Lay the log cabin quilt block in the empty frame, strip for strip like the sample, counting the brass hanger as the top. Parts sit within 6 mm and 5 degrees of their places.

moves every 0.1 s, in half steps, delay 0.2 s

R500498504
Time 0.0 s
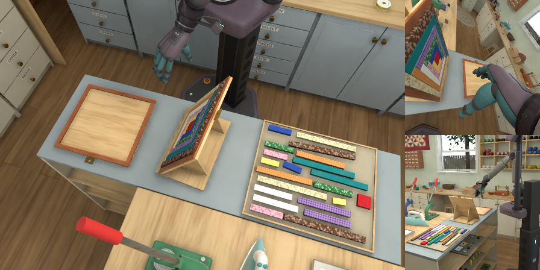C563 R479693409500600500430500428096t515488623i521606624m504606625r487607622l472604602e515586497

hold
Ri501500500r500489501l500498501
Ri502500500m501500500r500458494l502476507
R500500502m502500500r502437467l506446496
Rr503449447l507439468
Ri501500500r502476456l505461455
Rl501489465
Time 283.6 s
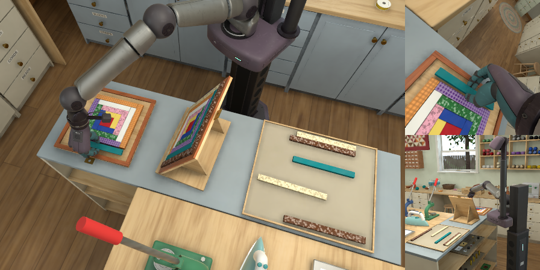C563 R403749366508596528477529407016t515528625i524560626m506559626r490542559l478541554e468663430

R505498509t500507498i500497499m500497499
Rt500502500i500499500m500499500
Rt500499500i500501500m500501500
Rt500497500i500503500m500503500
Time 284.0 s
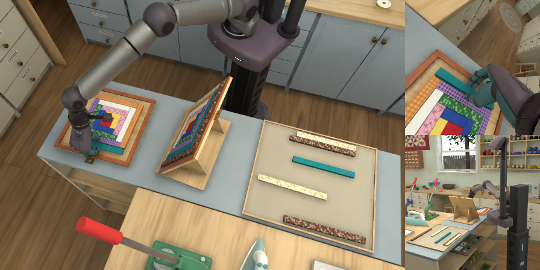C563 R403750367507596528477529407017t515527625i524560626m506559626r490542559l478541554e468662430

Rt500495500i500505500m500505500
Rt500496500i500507500m500508500r500499503l500499502
Rt500501500i500505500m500505500r500499504l501498503
Rm500505500r500499504
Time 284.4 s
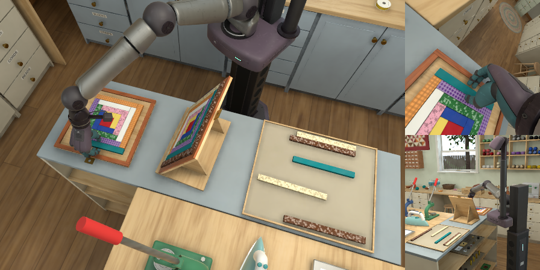C563 R404750367507596528477529407024t515524625i524564626m506563626r490542559l478541554e468662431

Rm501504500r500499503l501499503
Rt500502500r500500502
Rm501504501r500500502
Rm500504501l500500501
R502500502m500505502
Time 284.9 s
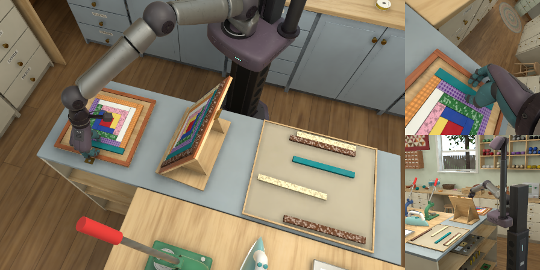C563 R403750367507596528476529407026t515526625i524567626m506566624r490541565l479538558e468662431

Rl500501501
hold
R500494502
R500482502m500505502
R510470501t500499500i500501500m500506502
R528460499
R555448498m500499499e536428498
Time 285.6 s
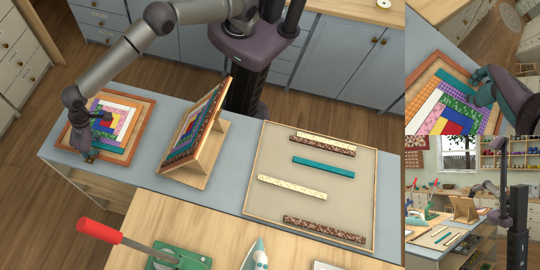C563 R403749367507596528477529407027t515526625i524567626m506569626r490541566l479539559e468662431

R581434495m500497499
R603418493498500500500m500497499
R619404493496500500500
R630396492496500502500
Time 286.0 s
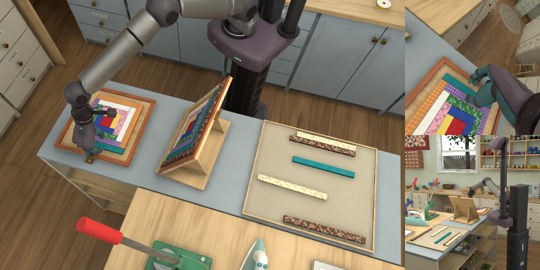C563 R410742366507596528477529407029t515525625i524568626m506570626r490541566l479539559e473651431

R636392490496500502500
R638390491496502502500
R636390490496502500500
R634388490496502500500
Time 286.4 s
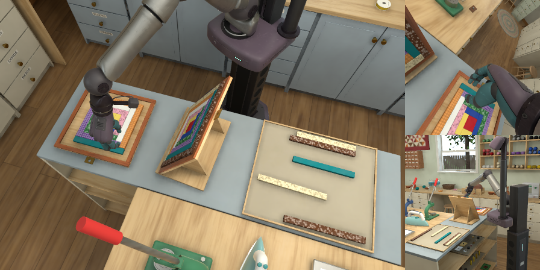C563 R430726364506596526476527407028t515525625i524568626m506569626r490541566l479539559e487630435

R632388490494500499500
R632388490494500501500
R632388490494500501500
R634388490494502501500
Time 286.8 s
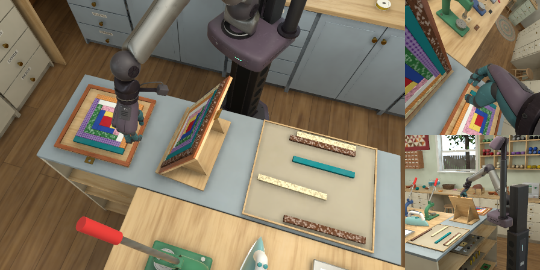C563 R453707362506597523475524406028t515525625i524568626m506569626r490541566l479539559e503616441

R634390490494502499500
R636392488494502501500
R638396487494500501500
R644408485494500501500
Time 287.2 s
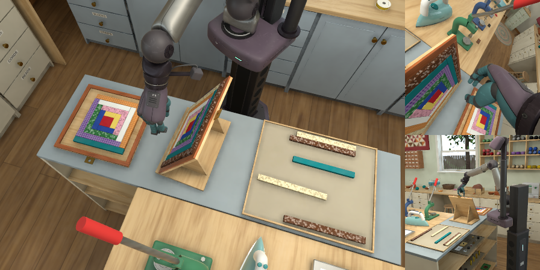C563 R474689360505598519474520405028t515525625i524568626m506569626r490541566l479539559e518607450

R652424486494500501500
R659456485494502501500
R662494485492502501500
R660532487
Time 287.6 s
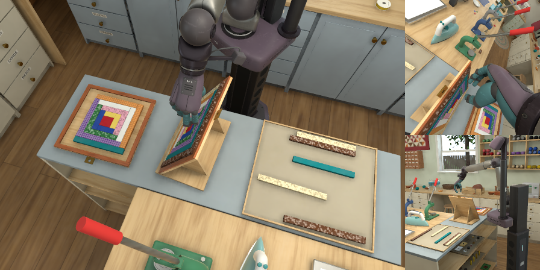C563 R498674357504599516474516405028t515525625i524568626m506569626r490541566l479539559e528603458

R654564488492500501500
R646584491492500501500
R640598493492500501500
R637604494492500501500
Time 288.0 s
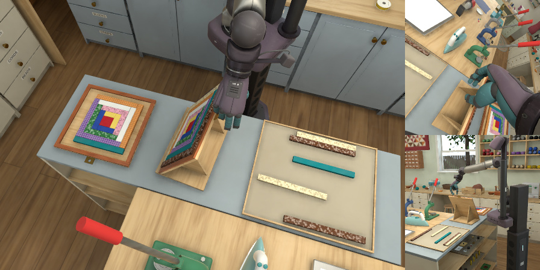C563 R524676353503599512473512405028t515525625i524568626m506569626r490541566l479539559e533602461

R635608494494502501500
R635608494494502501500
R633610496494502501500
R633608496492500501500
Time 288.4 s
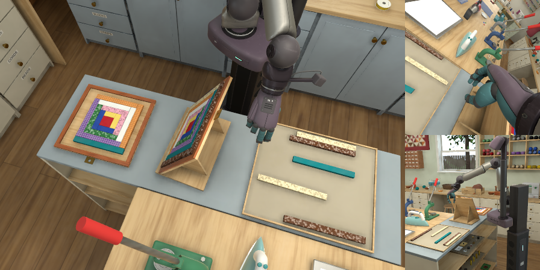C563 R547693351502600508472508404028t515525625i524568626m506569626r490541566l479539559e538603455

R633610498492500501500
R635608496
R635608496494500501500
R633604496
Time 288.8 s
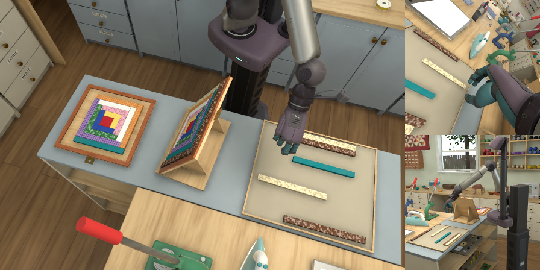C563 R569712350501600505472505404028t515525625i524568626m506569626r490541566l479539559e549608444

R629602498494502501500
R621592497
R607582499
R587566499496500500500
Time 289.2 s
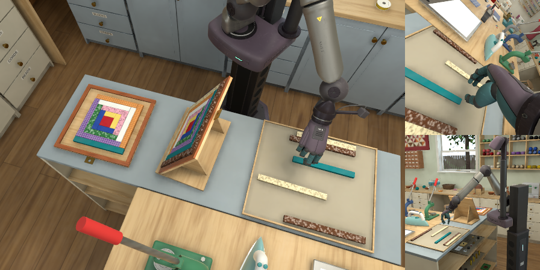C563 R591729349500600502471502404028t515525625i524568626m506569626r490541566l479539559e567618435

R564550501
R544532501
hold
hold
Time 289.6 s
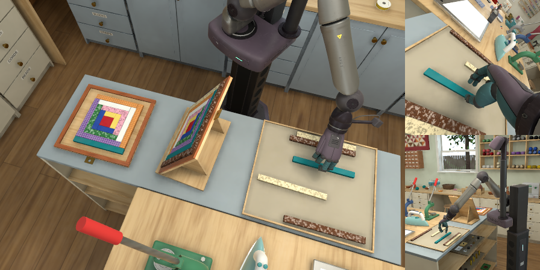C563 R606741348500600500471500404028t515525625i524568626m506569626r490541566l479539559e580628431

hold
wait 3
R496500502
hold
hold
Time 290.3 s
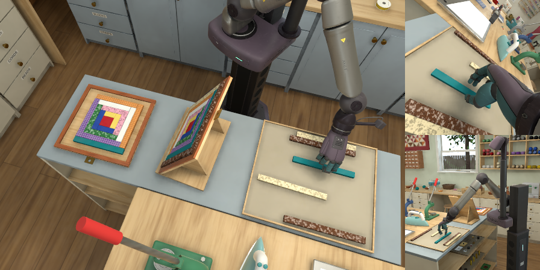C563 R610744348500600500471500404028t515525625i524568626m506569626r490541566l479539559e582631431

hold
hold
R498514498
R498528498
R498536498
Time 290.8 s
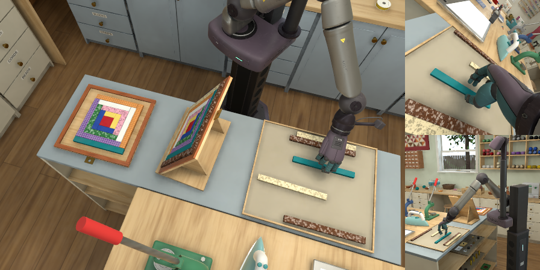C563 R609744348500600500471500404028t515525625i524568626m506569626r490541566l479539559e582631431

R500530500
R500522502
R500514502
hold
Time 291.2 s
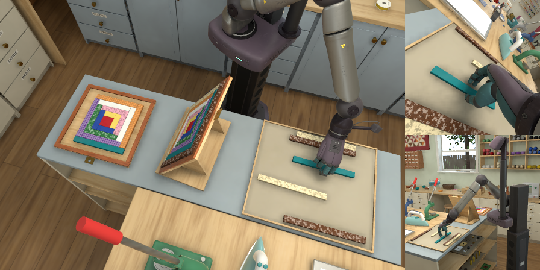C563 R609749347500600500471500404028t515525625i524568626m506569626r490541566l479539559e584634429

hold
hold
Rt500506500i500494500m500494500
hold
Rt500506500i500494500m500494500
